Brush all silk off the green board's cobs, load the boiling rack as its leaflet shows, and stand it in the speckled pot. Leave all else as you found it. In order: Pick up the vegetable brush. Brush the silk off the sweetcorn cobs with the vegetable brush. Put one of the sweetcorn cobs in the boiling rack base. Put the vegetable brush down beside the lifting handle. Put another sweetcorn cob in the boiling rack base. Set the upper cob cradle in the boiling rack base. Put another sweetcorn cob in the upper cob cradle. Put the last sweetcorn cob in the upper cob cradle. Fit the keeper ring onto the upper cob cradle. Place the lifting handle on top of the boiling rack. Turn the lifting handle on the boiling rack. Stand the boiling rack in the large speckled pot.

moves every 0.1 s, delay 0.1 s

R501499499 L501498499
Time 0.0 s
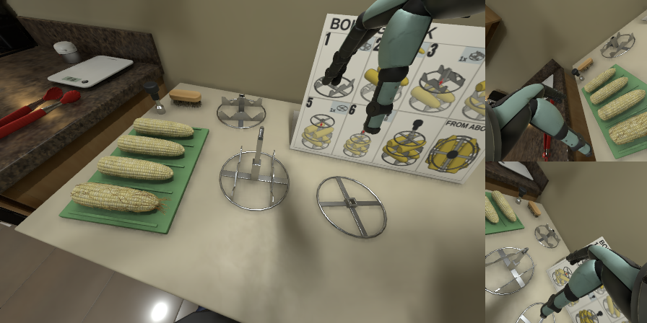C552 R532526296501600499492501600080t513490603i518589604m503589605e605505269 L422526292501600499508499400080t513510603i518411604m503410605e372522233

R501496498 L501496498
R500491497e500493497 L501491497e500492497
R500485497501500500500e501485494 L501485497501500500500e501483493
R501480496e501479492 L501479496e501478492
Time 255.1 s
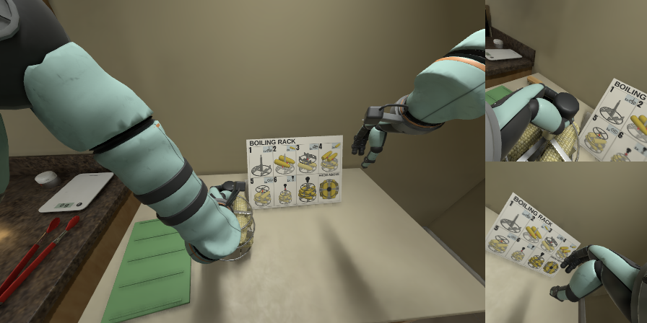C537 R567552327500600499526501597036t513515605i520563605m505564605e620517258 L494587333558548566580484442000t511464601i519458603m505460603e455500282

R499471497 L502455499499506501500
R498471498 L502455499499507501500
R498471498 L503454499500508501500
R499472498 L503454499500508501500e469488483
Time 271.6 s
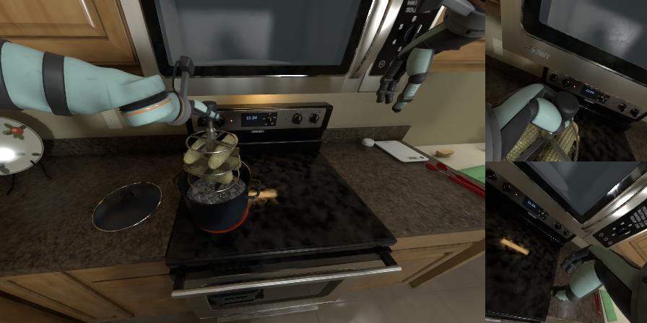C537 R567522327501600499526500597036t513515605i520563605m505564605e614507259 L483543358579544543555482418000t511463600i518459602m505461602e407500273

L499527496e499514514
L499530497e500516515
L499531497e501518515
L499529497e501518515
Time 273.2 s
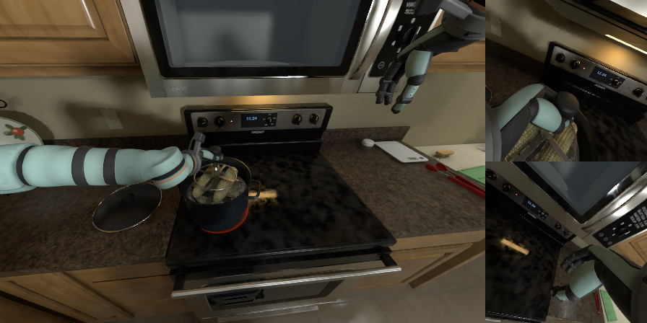C537 R567523327500600499526500597036t513515605i520563605m505564605e614507259 L483576358579544542554481418000t512463600i518459603m505461602e396538289

hold
hold
hold
L499497498
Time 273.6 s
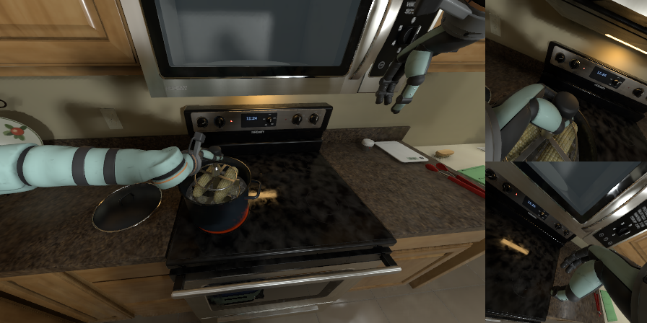C537 R567523327501600499526501597036t513515605i520563605m505564605e615507259 L483576358579544542554481418000t512463600i518459603m505461602e396538289

hold
Lt503473484i497514493m498515490
hold
hold
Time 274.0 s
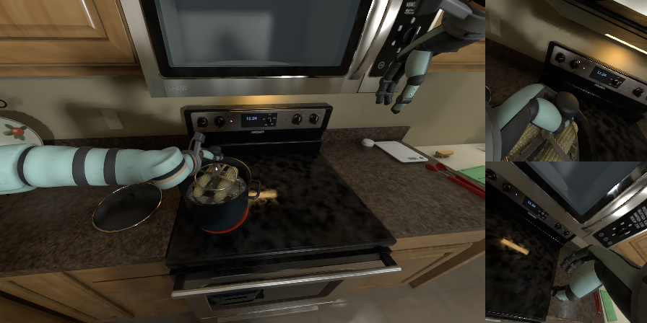C537 R567523327501600499526500597036t513515605i520563605m505564605e615507259 L483576359579544542554481418000t512463600i518459603m505461602e396538289

Li497512494
hold
hold
Li497513493
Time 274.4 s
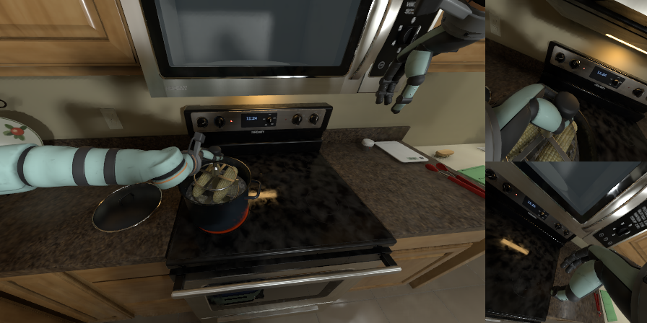C537 R567523327501600499526500597036t513515605i520563605m505564605e615507259 L483576359579544542554481418000t511463600i519459603m505461603e396538289

hold
hold
hold
hold
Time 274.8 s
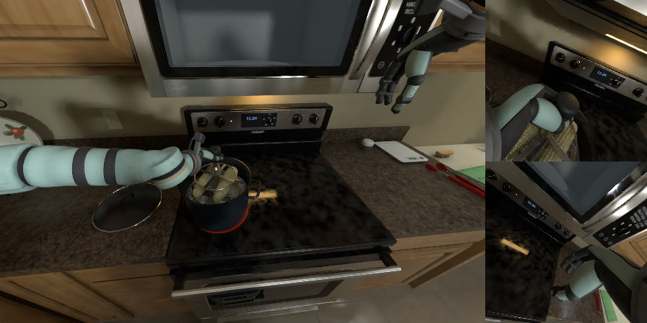C537 R567523327500600499526500597036t513515605i520563605m505564605e615507259 L483576359579544542554481418000t511463600i519459602m505461603e396538289

hold
hold
L499498497500502501500
L499500497500506501500
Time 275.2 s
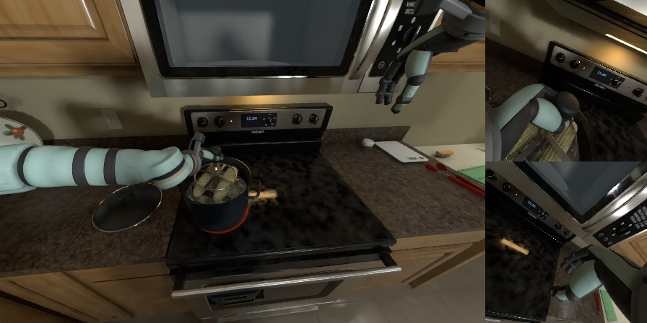C537 R567523327501600499526500597036t513515605i520563605m505564605e615507259 L483576359579544542554481418000t511463600i519459602m505461603e396538289

L499501498500508501500
L498501498500509501500
L498501497500509501500
L499500497500509500500
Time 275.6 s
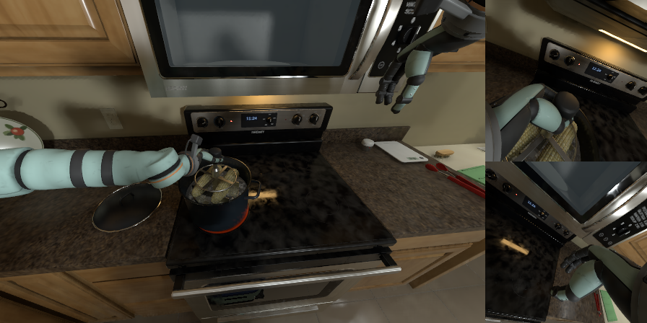C537 R567523327500600499526500597036t513515605i520563605m505564605e615507259 L483578358583545533545482413000t511463600i519459602m505461603e394540287

L499500497500507500500
L499501497500504501500
L499502497500502501500
L500502498
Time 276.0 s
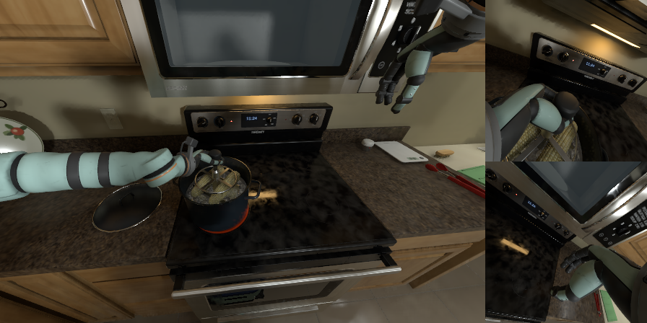C537 R567523327501600499526500597036t513515605i520563605m505564605e615507259 L483580357586544525536481408000t511463600i519459602m505461603e392541286

L500503499e502502502
L500503498e502502502
L500502498e502502502
L499502498e502502502
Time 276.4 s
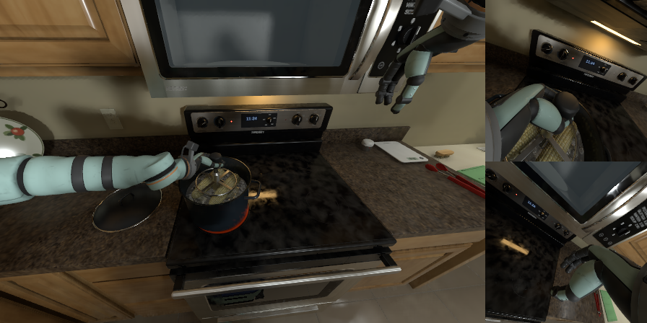C537 R567523327501600499526500597036t513515605i520563605m505564605e615507259 L483582358587544524535481408000t511463600i519459602m505461603e392543287

L499503498e500503501
L500496498e502500501
Le501497500
hold
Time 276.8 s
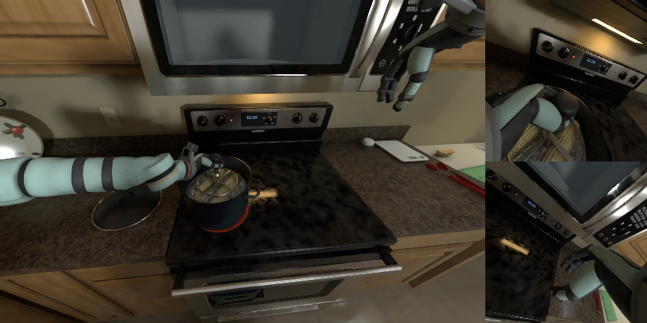C537 R567522327501600499526500597036t513515605i520563605m505564605e615507259 L484583357587544524535481408000t511463600i519459602m505461603e392544287

hold
hold
hold
L499496498
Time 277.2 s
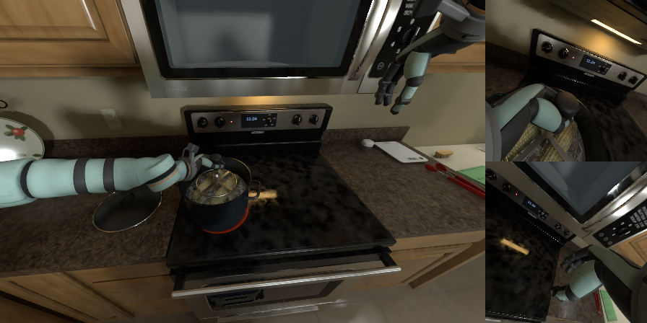C536 R567523327501600499526500597036t513515605i520563605m505564605e615507259 L483583358586544524535481408000t511463600i519459602m505461603e392544287

hold
hold
hold
hold
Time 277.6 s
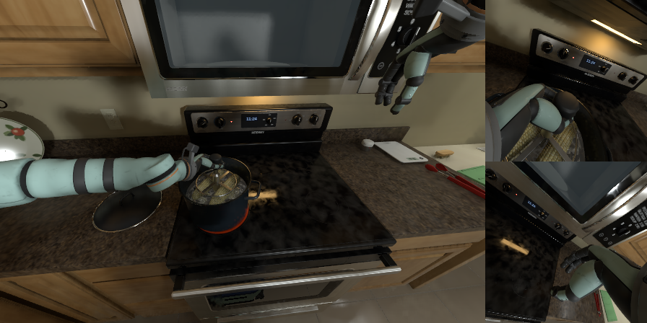C536 R567523327501600499526500597036t513515605i520563605m505564605e615507259 L483583358586544524535481408000t511463600i519459602m505461603e392544287

hold
hold
hold
L499499498
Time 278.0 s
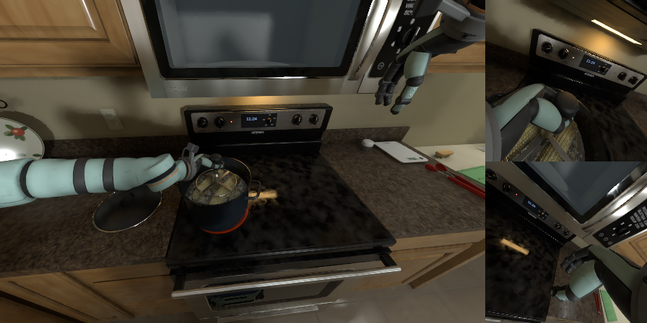C536 R567523327501600499526500597036t513515605i520563605m505564605e615507259 L483583358586544524535481408000t511463600i519459602m505461603e392544287

L499500497
L499501497
L500502499
L500496499
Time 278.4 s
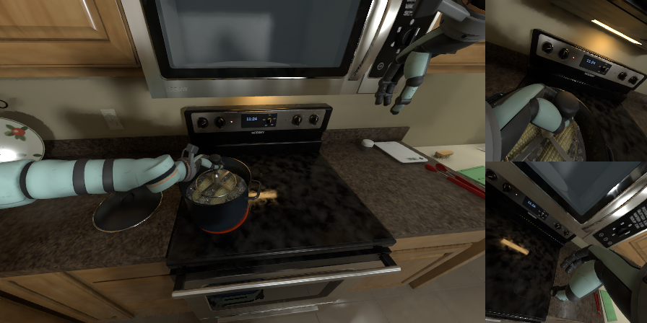C536 R567523327501600499526500597036t513515605i520563605m505564605e615507260 L483584358586544524535482408000t512463600i519459602m505461603e392545287

hold
L501496499t503473484m498516490
hold
hold
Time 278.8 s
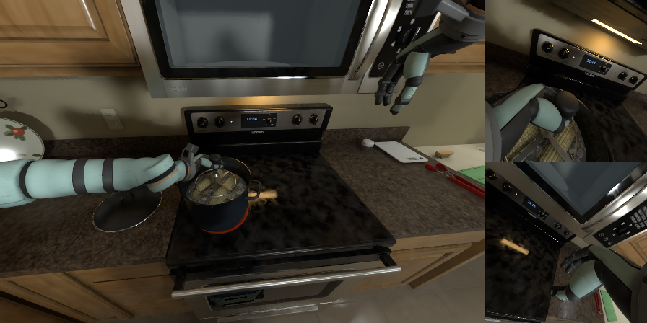C536 R567523327501600499526501597036t513515605i520563605m505564605e615507259 L483583358586544524535481408000t512463600i519459602m505461603e392544287

Li497513493m498516489
hold
hold
hold
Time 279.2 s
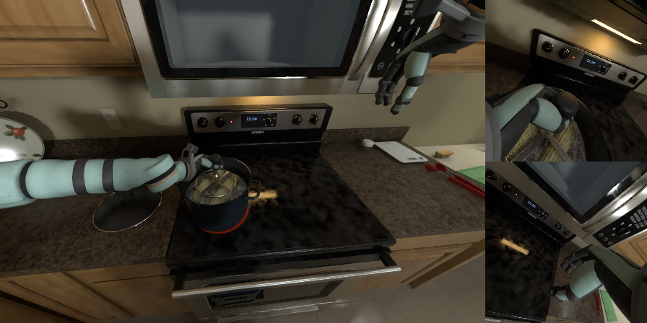C536 R567523327501600499526500597036t513515605i520563605m505564605e615507259 L483584358586544524535481408000t511463601i518459602m505461603e392545287

hold
hold
hold
L500499498500500500500t501484492i499508496m499509494
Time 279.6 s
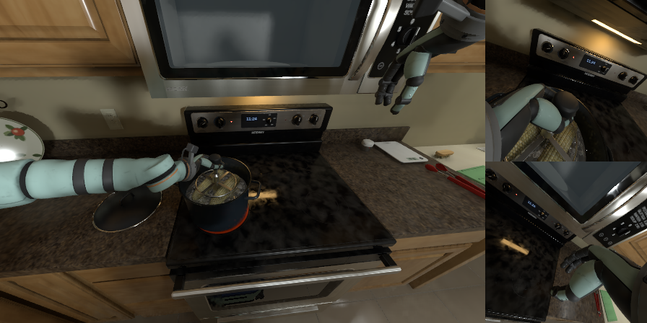C536 R567523327501600499526500597036t513515605i520563605m505564605e615507259 L483584358586544524535481408000t511463601i518459602m505461603e392545287

L501499498t500498500i500501500m500501500
Lt500501500i500499500m500499500
L500497499t500501500i499498500m500499500
Lt500501500i499498500m500499499
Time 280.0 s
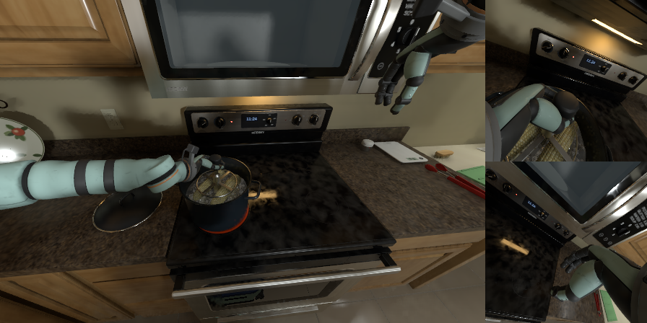C536 R567523327501600499526500597036t513515605i520563605m505564605e615507260 L484584358587544524535481408000t511465601i519458603m505459604e392545287

Lt500502500i500498500m500498499
Lt500511501i501490501m500487500
Lt501521502i501480501m500479500
Lt502530502i501474501m500476502
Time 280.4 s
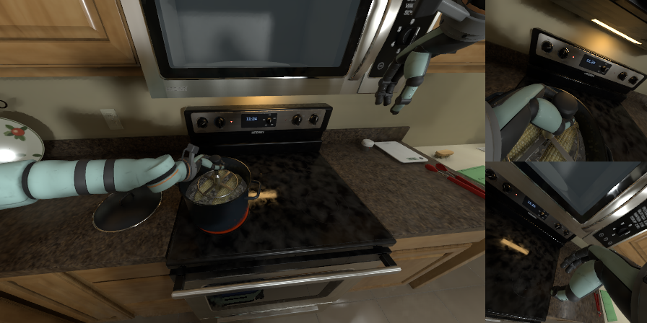C536 R567523327501600499526500597036t513515605i520563605m505564605e615507259 L483584358587544524535481408001t511468602i519454603m505456603e392545287

Lt502529501i500475501m500478502
Lt501518501m500483501
Lt500506500
Lt500499500i500498500
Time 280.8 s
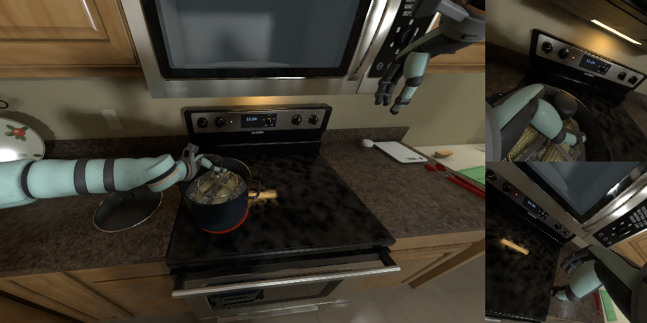C536 R567523327500600499526500597036t513515605i520563605m505564605e614507260 L483583358586544524535481408059t513499604i520425605m505429606e392545288

hold
Lt500499500
hold
hold
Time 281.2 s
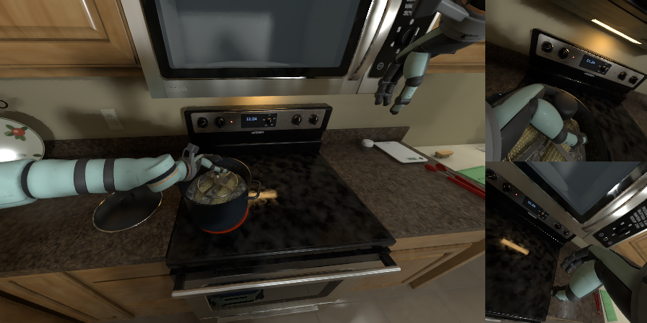C536 R567523327501600499526500597036t513515605i520563605m505564605e615507260 L483584358586544524535481408062t513498604i520423605m505424605e392545287

hold
L498494498
L495483496
L492474496
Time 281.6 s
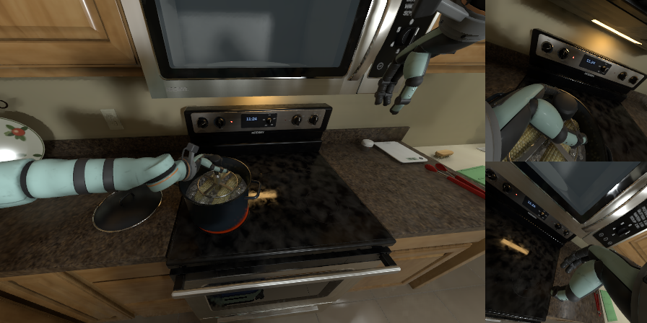C536 R567523327500600499526500597036t513515605i520563605m505564605e614507260 L483583358586544524535481408062t513498604i520423605m505424605e392544287

L490470496
L490469495
L490469495
L487469492e493477484
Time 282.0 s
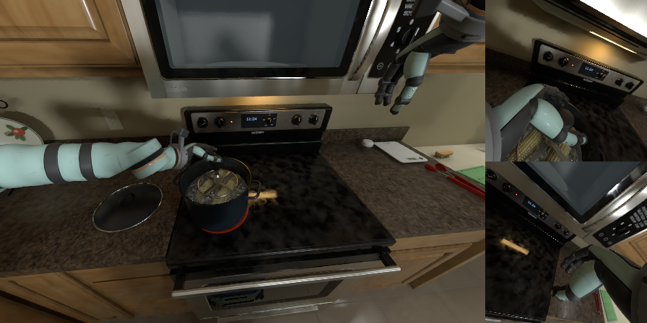C536 R567523327501600499526500597036t513515605i520563605m505564605e615507260 L479571356586544524535481408062t513498604i520423605m505424605e389536283

L481470486e488478476
L475471478e483482469
L470473471500501500500e479486461
L467472468
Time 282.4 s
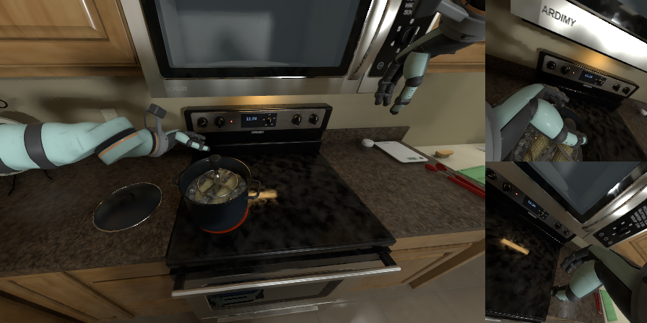C536 R567523327500600499526501597036t513515605i520563605m505564605e614507260 L471558351586544524535481408062t513498604i520423605m505424605e383526272

L467474469
L471476472
L477481477
L484487485
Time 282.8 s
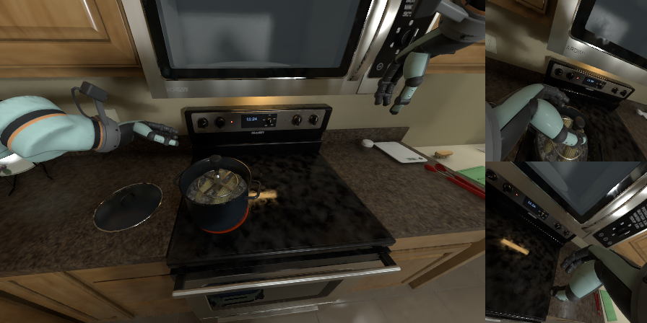C536 R567523327501600499526500597036t513515605i520563605m505564605e615507260 L457547338587544524535482408062t513498604i520423605m505424605e375523253

L493494493
hold
hold
hold
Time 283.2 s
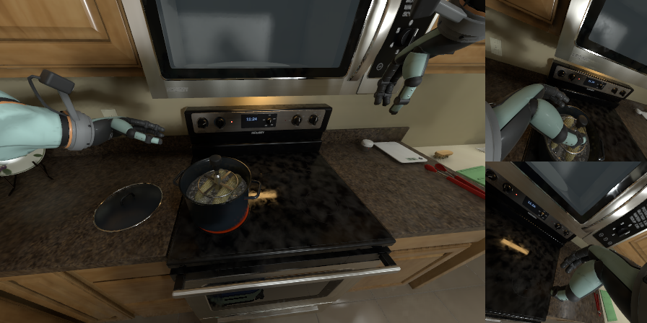C536 R567523328501600499526500597036t513515605i520563605m505564605e615507260 L453544334587544524534481408062t513498604i520423605m505424605e373524246

hold
L500498498
L500498499
hold
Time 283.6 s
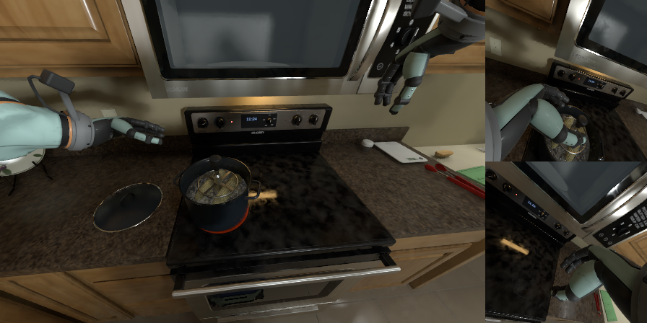C536 R567523327501600499526500597036t513515605i520563605m505564605e615507260 L453544334587544523534481408062t513498604i520423605m505424605e373524246

hold
hold
hold
hold
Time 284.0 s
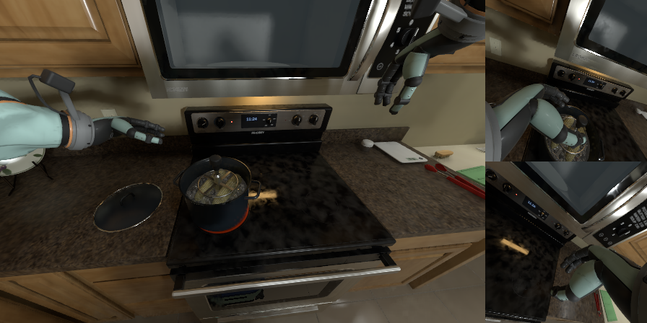C536 R567523327501600499526500597036t513515605i520563605m505564605e615507260 L453544334587544523534481408062t513498604i520423605m505424605e373524246

hold
hold
hold
hold
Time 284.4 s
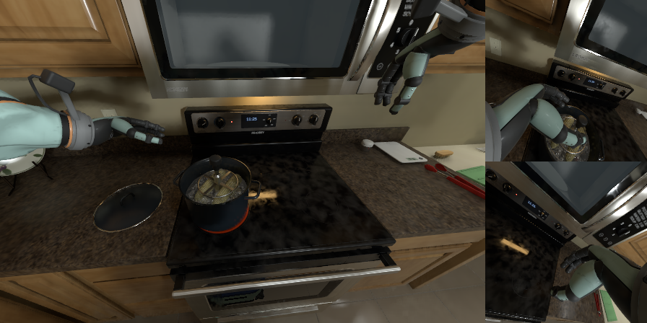C536 R567523327501600499526500597036t513515605i520563605m505564605e615507260 L453544334587544523534481408062t513498604i520423605m505424605e373524246

hold
hold
hold
hold
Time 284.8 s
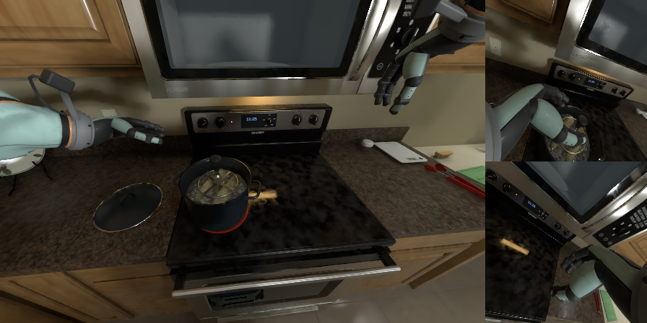C536 R567523327501600499526500597036t513515605i520563605m505564605e615507260 L453544334587544523534481408062t513498604i520423605m505424605e373524246

hold
hold
hold
hold
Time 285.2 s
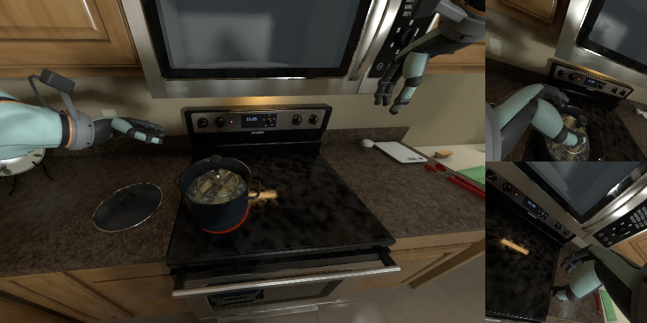C536 R567523327501600499526500597036t513515605i520563605m505564605e615507260 L453544334587544523534481408062t513498604i520423605m505424605e373524246

done
